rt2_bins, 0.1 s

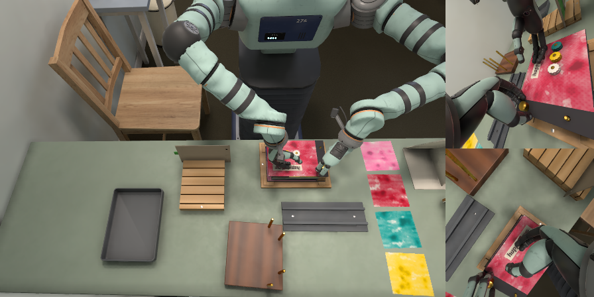R 548 1 92, 17 80 -57, -12 -56 -82, 35, tips 12 15 104, 20 63 105, 5 64 105. L 550 100 72, -1 1 -100, -77 63 1, 24, tips 12 -21 104, 20 -58 105, 5 -58 105. Base. Camera 892 -163 883, -45 -6 -89, -2 100 -5

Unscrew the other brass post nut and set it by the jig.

0 128 128 128 128 128 128 127 128 128 128 128 128 128 128 128 128 128 128 128 128 129 87 175 128 128 128 128 128 128 128 128 128 128 128 128
